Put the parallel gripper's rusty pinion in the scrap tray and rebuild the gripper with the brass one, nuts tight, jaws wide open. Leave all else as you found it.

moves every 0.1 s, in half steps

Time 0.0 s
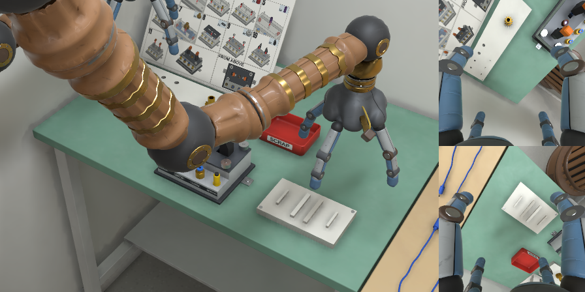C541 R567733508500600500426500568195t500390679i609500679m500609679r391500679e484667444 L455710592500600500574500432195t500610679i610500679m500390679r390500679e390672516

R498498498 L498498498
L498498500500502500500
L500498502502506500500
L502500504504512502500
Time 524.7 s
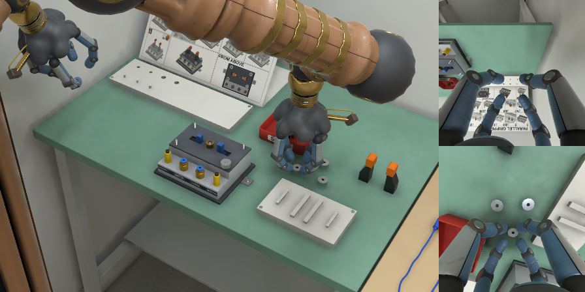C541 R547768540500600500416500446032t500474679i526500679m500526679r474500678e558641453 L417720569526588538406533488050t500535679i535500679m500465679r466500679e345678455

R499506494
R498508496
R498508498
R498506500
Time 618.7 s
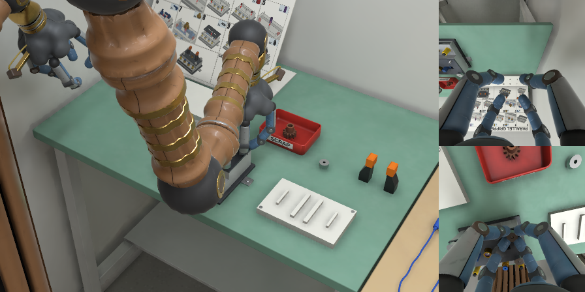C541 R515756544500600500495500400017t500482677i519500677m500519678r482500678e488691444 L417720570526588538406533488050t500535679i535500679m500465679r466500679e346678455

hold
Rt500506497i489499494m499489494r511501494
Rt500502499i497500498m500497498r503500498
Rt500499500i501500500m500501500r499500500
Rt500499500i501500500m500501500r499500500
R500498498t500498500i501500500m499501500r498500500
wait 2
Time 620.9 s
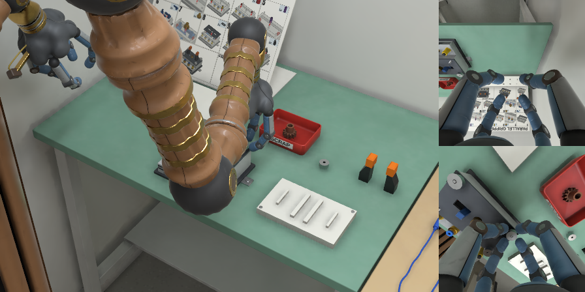C541 R515755544500600500586500450028t500477679i523500678m500524679r476500679e493690443 L417720570526588538406533488050t500535679i535500679m500465679r466500679e346678455

R500498498500400502500r499500500e528492499
R500498496500400502500e528492497
R498498498500400500500e528492497
R498498498500398500500e532492497
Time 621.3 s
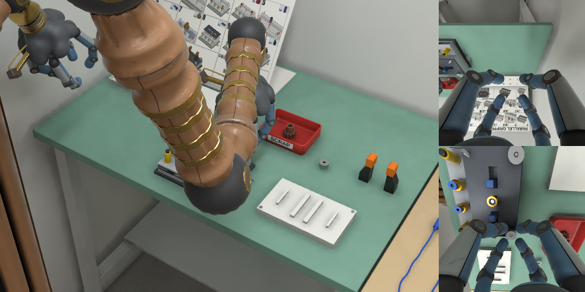C541 R515755544500600500597500524029t500475679i524500679m500524679r475500679e499688442 L417720570526588538406533488050t500535679i535500679m500465679r466500679e346678455

R498498498500398500500e536490497
R500498498500398500500e543486496
R500498498500398502500e546482498
R500498498500400502500e552480499
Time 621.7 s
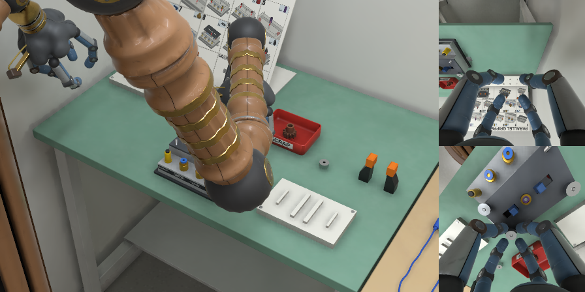C541 R515755544501600500543500590029t500475679i524500679m500524679r475500679e507686440 L417720570527588538406533488050t500535679i535500679m500465679r466500679e346678455

R500498498500400500500e556476499
R500498498500398500500e560472502
R498498498500398502500e564466504
R500498498500398502500e566462506
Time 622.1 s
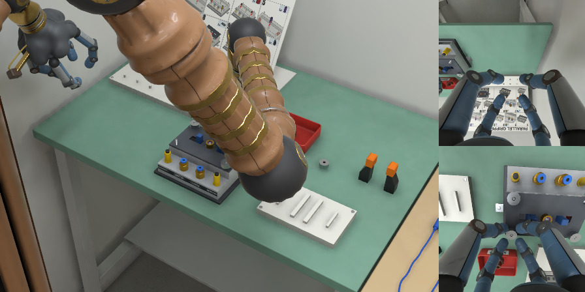C541 R515755544501600500476500597029t500475679i524500679m500524679r475500679e520680440 L417720569526588538406533488050t500535679i535500679m500465679r466500679e345678455

R500498498500398500500e563460510
R498498498500400500500e561456514
R498498498500400502500
R498498500500398502500
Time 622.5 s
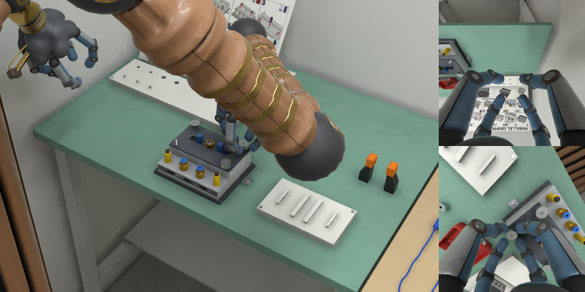C541 R515755544500600501410500543029t500475679i524500679m500524679r475500679e534670442 L417720569526588538406533488050t500535679i535500679m500465679r466500679e345678455

R498498500500398502500
R500498500500398500500
R500498500500398500500
R498498498500398502500
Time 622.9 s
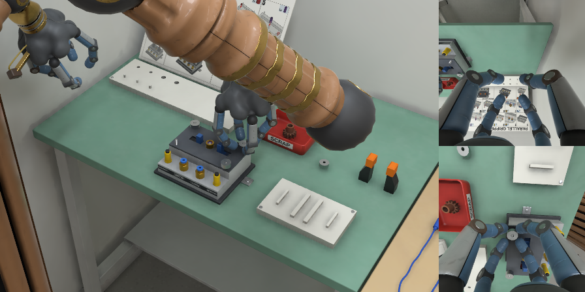C541 R515755544500600500406501466029t500475679i524500679m500524679r475500679e545659448 L417720569526588538406533488050t500535679i535500679m500465679r466500679e345678455

R498498498500400502500
R498496500500400500500
R500496498500416500500
R500498498500438502500
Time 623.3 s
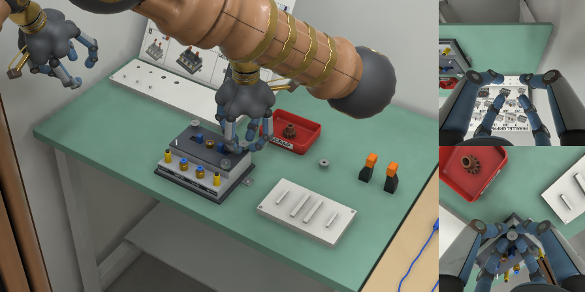C541 R515755544500600500448500414029t500475679i524500679m500524679r475500679e552648454 L417720570526588538406533488050t500535679i535500679m500465679r466500679e345678455

R500500498500466502500
R500502500500488500500
R498504500
hold
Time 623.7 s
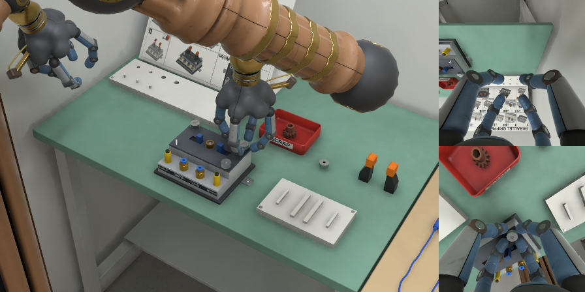C541 R515756544500600500458500409029t500475679i524500679m500524679r475500679e553646455 L417720569526588538406533488050t500535679i535500679m500465679r466500679e345678455

R498502498
hold
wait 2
Rt500504500i496500500m500495500r504500500
Rt500505500i495500500r505500500
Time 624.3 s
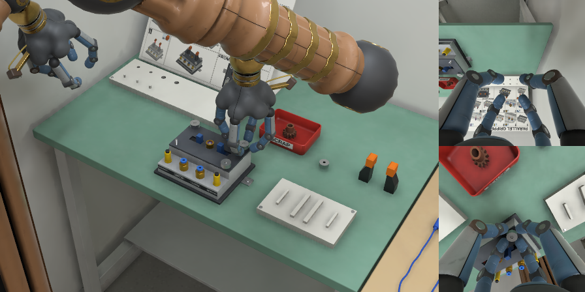C541 R515756544500600500457500410026t500477679i523500679m500523679r477500679e553647455 L417720569526588538406533488050t500535679i535500679m500465679r466500679e345678455

Ri495500500m500494500
Rt500500499i499500499m500498499r501500499
R498500500t500504498i493500496m500492496r507500497
Rt500509496i486500493m500486492r514500493
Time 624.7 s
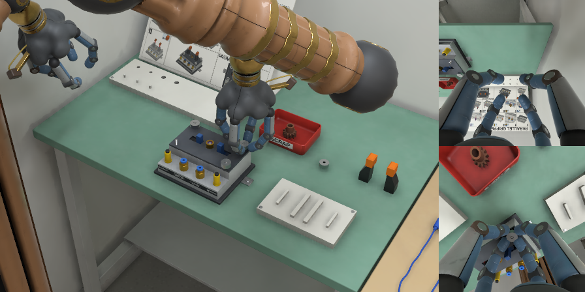C541 R515756544500600500457500410018t500481678i519500678m500519678r481500678e553647455 L417720569526588538406533488050t500535679i535500679m500465679r466500679e345678455

Rt500513494i481500490m500481489r519500490
hold
Rt500507496i487500493m501486493r512499494
Ri488500494m501487494
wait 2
R500498500500508500500e502498502
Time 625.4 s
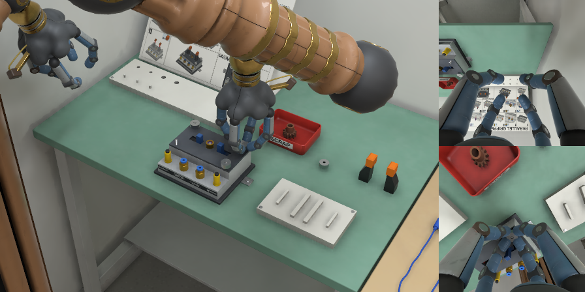C541 R515756544500600500457500410014t500483677i517500677m500516678r483501677e553647455 L417720569526588538406533488050t500535679i535500679m500465679r466500679e345678455

R500498500500528500500i488501494m500488493
R500498500500554500500t500508496i487501493m500486492r513499493
R500498500502580500500t500509495i485501491m500484490r514499491
R498498500502596500500i484501490m500483490r515499491
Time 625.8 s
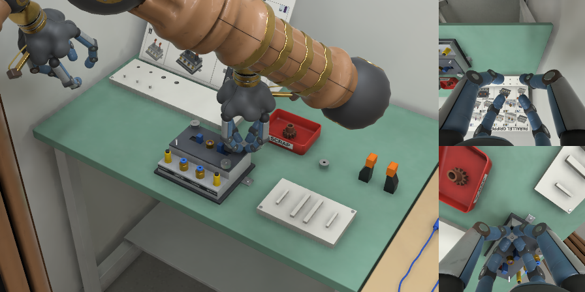C541 R515756544499600500420500440013t500484677i517499677m500516678r484501677e550652452 L417720569526588538406533488050t500535679i535500679m500465679r466500679e345678455

R498498500500602500500r515498491
R498498500500604500500t500509495
R498498500500604498500
R498498500500604498500
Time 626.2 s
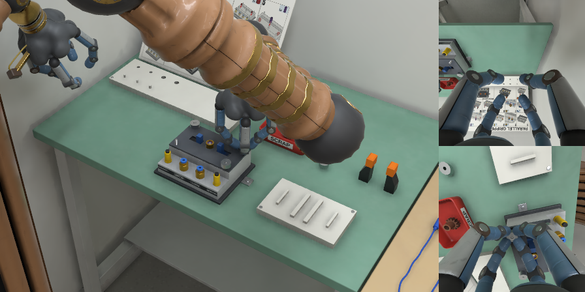C541 R515756544500600500401500513013t500483677i517499677m500516678r484501677e541664445 L417720569526588538406533488050t500535679i535500679m500465679r466500679e345678455

R498498500500604498500e449546483
R498498500500604500500e447544487
R498498500500604500500e441546487
R498496500500604498500e439544490
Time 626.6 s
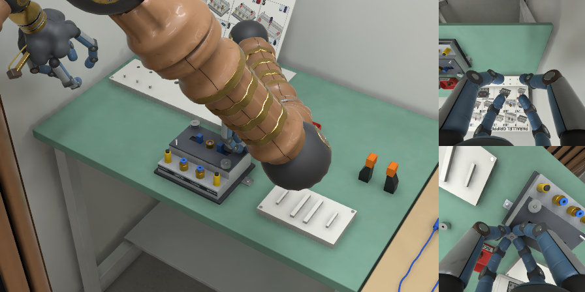C541 R515756544499600500440500580013t500483677i517499677m500516677r484501677e529674441 L417720569526588538406533488050t500535679i535500679m500465679r466500679e345678455

R498496500500604498500e436540494
R500498500500604498500i484503491m500485491r514498492e436536496
R500498500500604498500e438534500
R498498500500604498500e440530502
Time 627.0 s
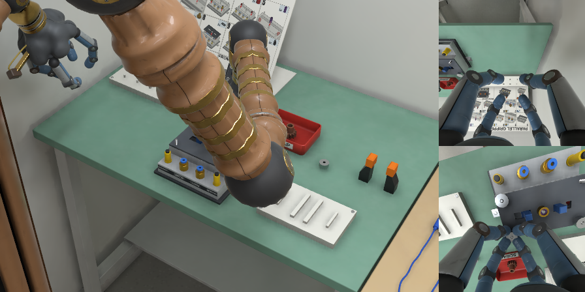C541 R515756544500600500504500600013t500483677i517499677m500516677r484500677e515682440 L417720569526588538406533488050t500535679i535500679m500465679r466500679e345678455

R500498500500604498500e444524503
R500498500500602498500e447520505
R500498500500602498500e453516506
R500498500500602498500e459512506
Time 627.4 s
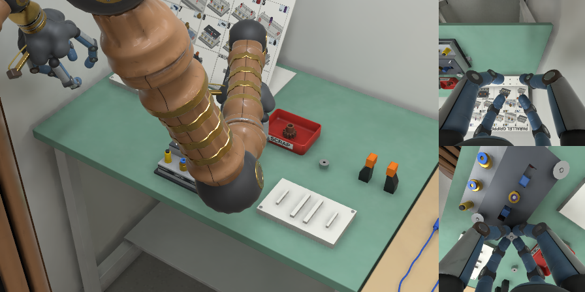C541 R515756544500600499580501560013t500483677i516499677m499515677r483500677e504687441 L417720570526588538406533488050t500535679i535500679m500465679r466500679e346678455

R500498500500604498500e465510505
R500498500500604498500e469510505
R500498500502602498500e474508504
R500496500502600498500
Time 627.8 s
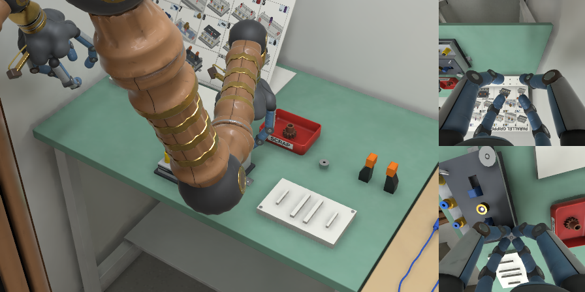C541 R515757544500600499599500485012t500484677i515499676m498515677r483500677e497689442 L417720570526588538406533488050t500535679i535500679m500465679r466500679e346679455

R498496498500600500500
R498496500500598500500t500510494i487503492m503486492r515499491
R498496500500596498500
R498496500500596498500
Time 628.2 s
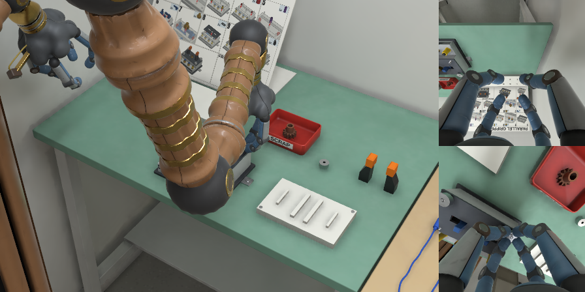C541 R515757544499600499562500422011t500484676i515500676m499515677r483500677e492690443 L417720569526588538406533488050t500535679i535500679m500465679r466500679e346678455

R498496500500598498500e492502501
R498496500500594500500e494500501
R500496498502578500500e492500501
R498496500502556498500
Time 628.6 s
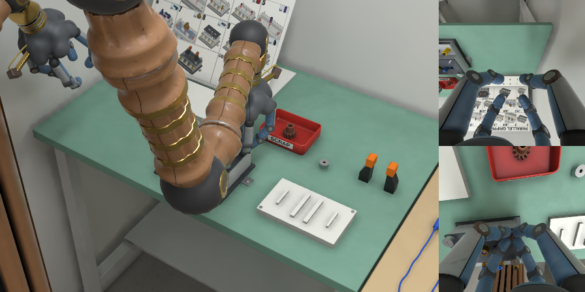C541 R516756544499600500502500400011t500485676i515500676m499515677r484501677e489690444 L417720570526588538406533488050t500535679i535500679m500465679r466500679e346678455

R498496500500530498500
Rt500508496i485500492m500484491r515499492
R498496500500500500500
hold
Rt500506497i489500494m500488493r511499494
Rt500502499i496500498m500496498r504500498
Rt500499500i501500500m500501500r499500500
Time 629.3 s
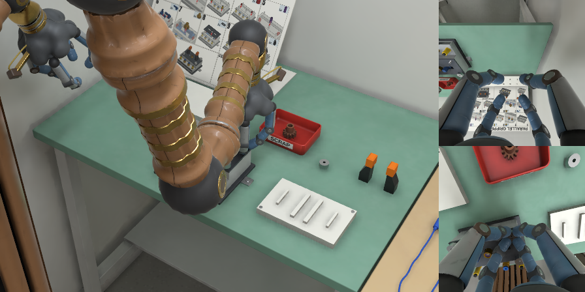C541 R515756544500600500494500400012t500484677i515500677m499516678r484501677e489690444 L417720569526588538406533488050t500535679i535500679m500465679r466500679e346678455

Rt500499500i501500500m500501500
Rt500498499i502500499m500501499r498500499
Rt500498499i502500499m500502499r498500499
Rt500497500i503500500m500503500r497500500
Ri502500500m500503500
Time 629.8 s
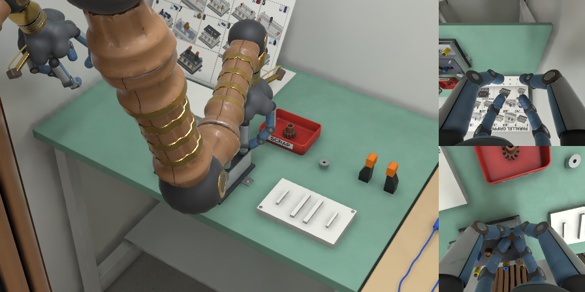C541 R515756544500600500494500400018t500482676i518500677m499519677r481501676e489690444 L417720570526588538406533488050t500535679i535500679m500465679r466500679e345678455

Rt500498500i502500500m500503500
R500496498t500497501i503500501m500503500r497499501
R500494498t500496502i504500502m500503501r497499502
R500494498r497499501
R498494498500496500500t500498501r498499501
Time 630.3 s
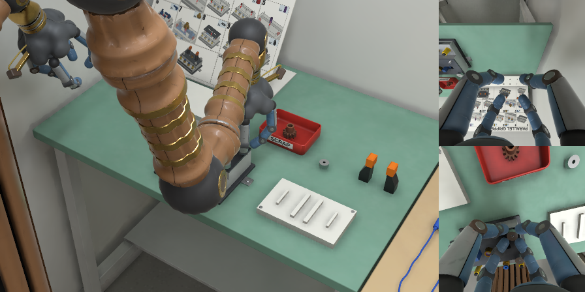C541 R515755544500600500494500400027t500477678i523500678m499524678r477500678e489690444 L417720570526588538406533488050t500535679i535500679m500465679r466500679e345678455

R498496498500478500500m501501501
R500498498500456500500i501500500
R500500498500432500500r499500500
R498500498500412500500t500499500
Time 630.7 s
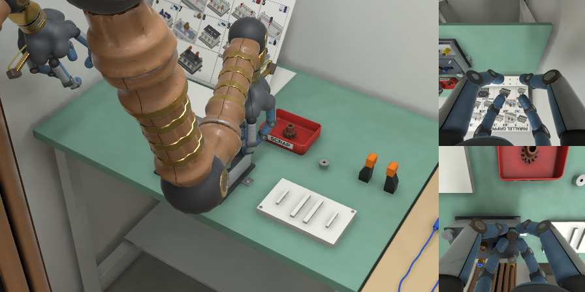C541 R515755544500600500526500404029t500476678i524500679m500525679r476500679e490690444 L417720570526588538406533488050t500535679i535500679m500465679r466500679e345678455

R498498498500404500500e518498498
R500498498500402502500e522496496
R500498496500402502500e520496496
R500498498500402500500e518496496
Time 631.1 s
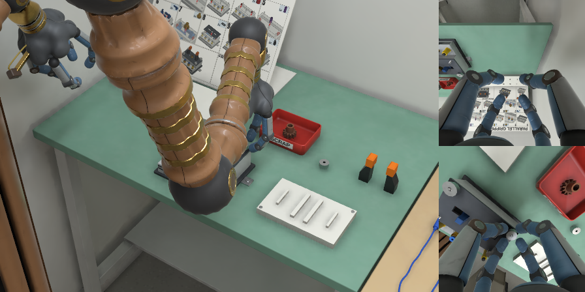C541 R515755544500600499580500440030t500475678i524500679m500525679r476500678e493690443 L417720570526588538406533488050t500535679i535500679m500465679r466500679e346678455

R500498498500400500500e520496496
R498498498500400500500e524494496
R498498498500398500500e528492497
R500498498500398502500e532490497
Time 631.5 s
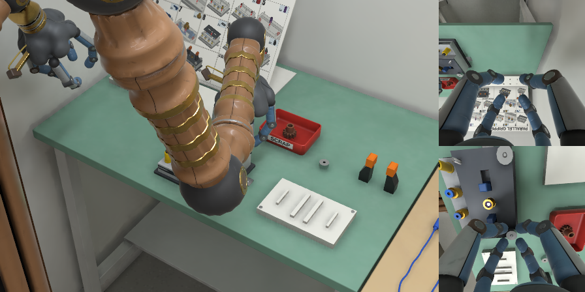C541 R515755544501600500598499522030t500475678i524500679m500525679r475500678e498689442 L417720570527588538406533488050t500535679i535500679m500465679r466500679e346678455

R500500498500398502500e536488497
R500498498500398500500e540486498
R500498498500398500500e546484498
R500498498500398500500e552482499
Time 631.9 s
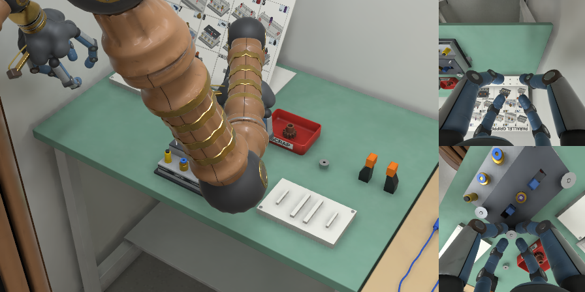C541 R515755544501600500561499579030t500475678i524500679m500525679r475500678e506686440 L417720570526588538406533488050t500535679i535500679m500465679r466500679e345678455

R500498498500398500500e556478499
R498498498500398502500e558472501
R498498498498398502500e562468504
R500498498500398502500e566464506
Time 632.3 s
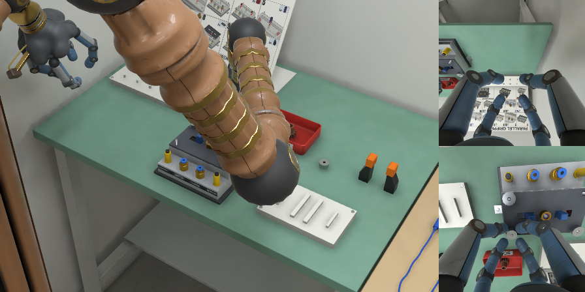C541 R515755544501600500478500597030t500475678i524500679m500525679r475500678e519680440 L417720569526588538406533488050t500535679i535500679m500465679r466500679e345678455

R500498498500398502500e566460508
R500498500500398500500e563456512
R498498500500398500500e561454516
R498496498500398502500
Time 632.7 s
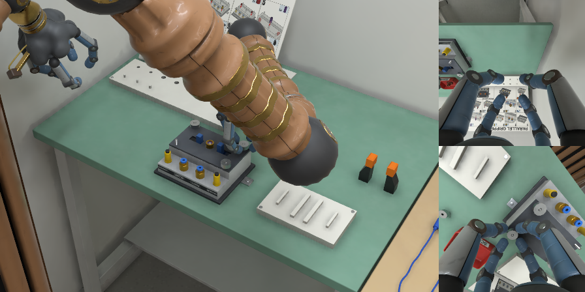C541 R516755544501600500415501553030t500475678i524500679m500525679r475500678e533671442 L417720569526588538406533488050t500535679i535500679m500465679r466500679e345678455

R498496498500398502500
R498498500500398502500
R498498500500398502500
R500498500500398502500
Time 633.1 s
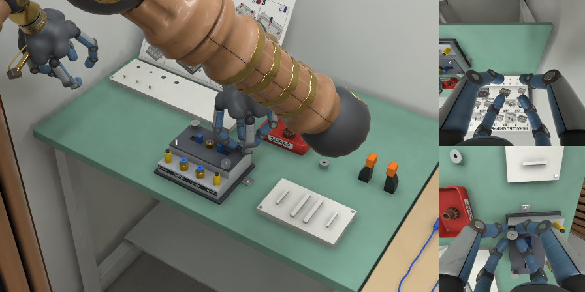C541 R515755544500600500403500477030t500475678i524500679m500525679r475500678e544660447 L417720569526588538406533488050t500535679i535500679m500465679r466500679e345678455

R500498500500398500500
R498496500500398500500
R498496498500414502500
R500498498500436502500
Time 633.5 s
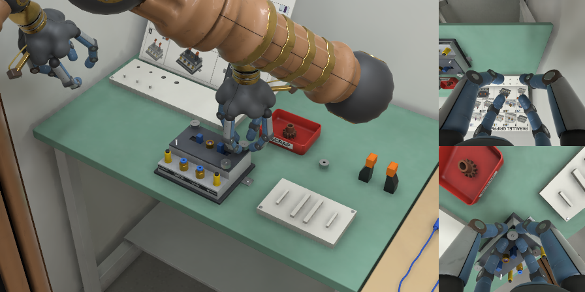C541 R516755544500600500438500421030t500475678i524500679m500525679r475500678e552649453 L417720569526588538406533488050t500535679i535500679m500465679r466500679e345678455

R500500498500462500500
R498502498500486500500
R498504498
R498504498
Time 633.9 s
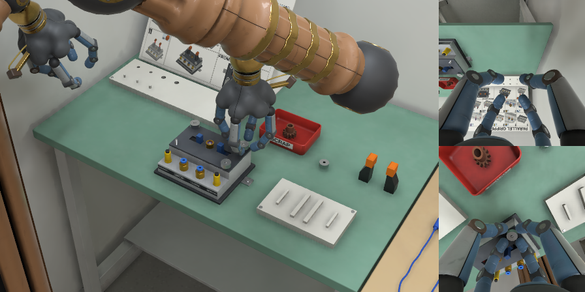C541 R516756544500600500459500409030t500475678i524500679m500525679r475500678e553647455 L417720569526588538406533488050t500535679i535500679m500465679r466500679e345678455

R498502498
hold
hold
Rt500503500i497500500m500496499r503500500
Rt500509500i491500500m500490499r509500500
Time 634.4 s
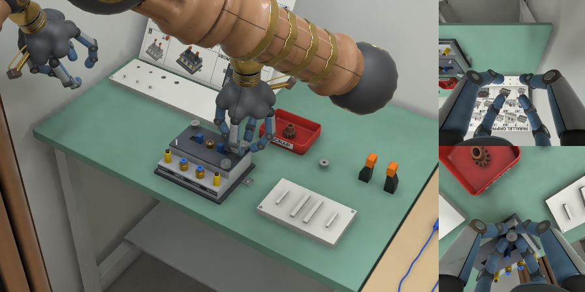C541 R515756544500600500459500409029t500476678i524500679m500524679r476500679e553647455 L417720569526588538406533488050t500535679i535500679m500465679r466500679e345678455

Rt500503500i498500499m500497499r502500499
Rt500508496i487500493m500486493r513500493
Rt500516490i475500484m500474484r525500484
Rt500524484i464500475m500463474r536500475
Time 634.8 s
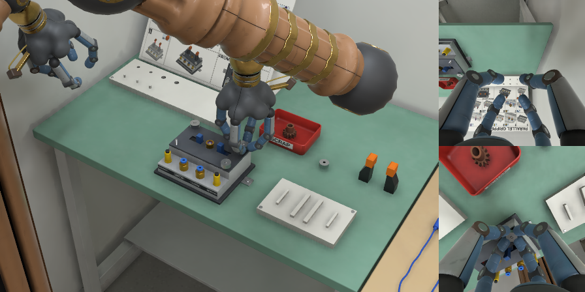C541 R515757544500600500459500409015t500482677i517500677m501517677r482499677e553647455 L417720569526588538406533488050t500535679i535500679m500465679r466500679e345678455

Rm499465475
Ri466500476
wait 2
R498496500500504500500e502496504
R498496500500520500500e498502498
R500496500500538500500
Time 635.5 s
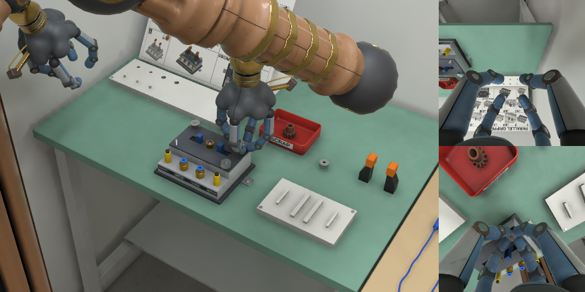C541 R515757544500600500453500412014t500482677i517500677m502517677r482500677e552648455 L417720569526588538406533488050t500535679i535500679m500465679r466500679e345678455

R500496500502558500500
R498496500502572500500m497466475
R498496500500576500500
R498496500500576498500
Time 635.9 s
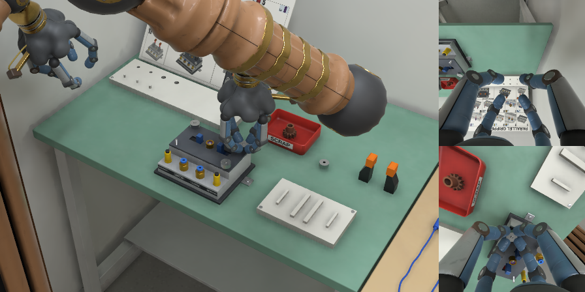C541 R515757544499600500416499445014t500483677i517500677m502517677r482500677e548655450 L417720569526588538406533488050t500535679i535500679m500465679r466500679e345678455

R498496502500578498500
R498496502500578500500
R498496500500578500500
R498496500500578498500
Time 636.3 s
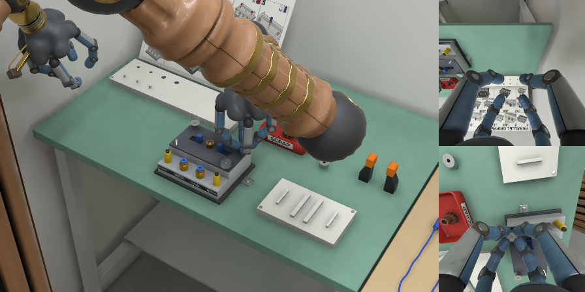C541 R515757544499600500400499501014t500483677i517500677m502517677r482500677e541664445 L417720569526588538406533488050t500535679i535500679m500465679r466500679e345678455

R498496502500578498500
R500496502500576498500e465532489
R500496500500576500500i466500475m495466475e463530491
R498496500500578500500e459532490
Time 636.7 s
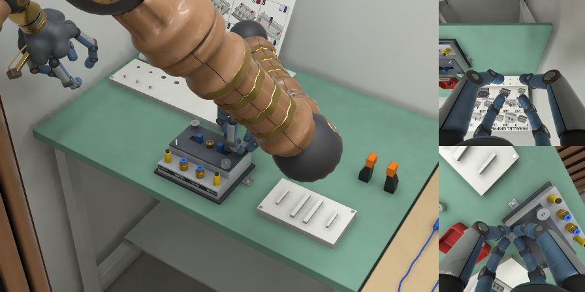C541 R515757544500600500417500556014t500483677i517500677m501517677r483499677e532672442 L417720569526588538406533488050t500535679i535500679m500465679r466500679e345678455

R498496500500578498500
R498496500500576498500
R500496500500576498500i466497475m498466475r534503475
R500496500500576498500
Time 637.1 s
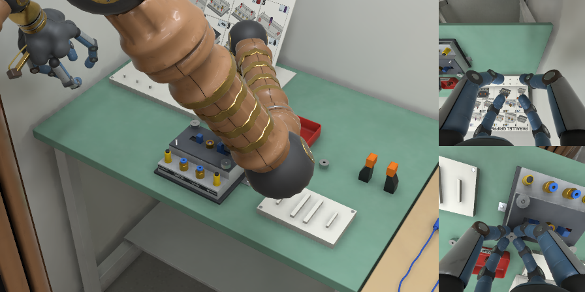C541 R515757544500600500463500593014t500482677i517501677m500516677r482498677e521679441 L417720569526588538406533488050t500535679i535500679m500465679r466500679e345678455

R500496500500576498500
R500496500502578498500e458520500
R500496498500578498500i466497475m497467476r534504475
R500496498500576498500
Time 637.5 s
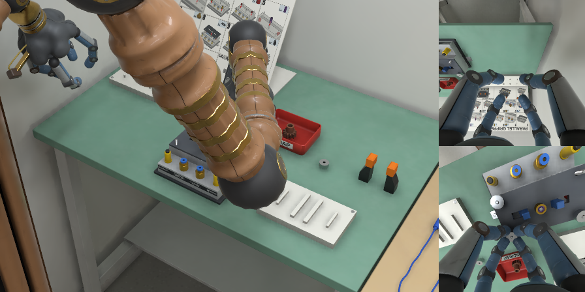C541 R515757544500600500514500599014t500482677i517501677m500516677r482498677e511684440 L417720570526588538406533488050t500535679i535500679m500465679r466500679e345678455

R500496500500576498500
R500496500500576500500
R500496498502576500500e474510504
R500496498500576498500i466496475m498467476r534505475
